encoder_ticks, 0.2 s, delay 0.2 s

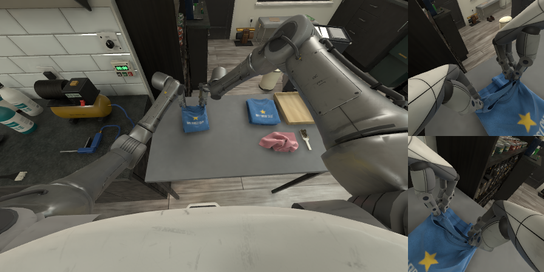R joints 94 23 -131 73 90 -11 70, 753 -24 74, -23 18 -96, 95 27 -18, 0, tips 17 41 135, 27 53 135, 7 55 136, -11 51 131. L joints 42 12 -24 74 27 -76 30, 745 85 75, -20 -21 -96, -98 14 17, 0, tips 17 -41 135, 18 -55 136, 7 -55 135, -11 -52 132. Torso joints 815. Base. Camera 127 -3 680, 54 -3 -84, -5 -100 0
3113,2308,562,2880,3069,1918,2842,0,17,41,135,27,53,135,7,55,136,-11,51,131,2525,2179,1775,2895,2360,1182,2394,0,17,-41,135,18,-55,136,7,-55,135,-11,-52,132,815,0,0,2048

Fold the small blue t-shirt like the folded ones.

3102,2306,570,2869,3064,1914,2838,0,20,67,124,21,39,129,6,48,132,-12,51,131,2527,2190,1755,2888,2373,1199,2404,0,20,-68,124,21,-38,129,6,-48,132,-11,-52,132,815,0,0,2048
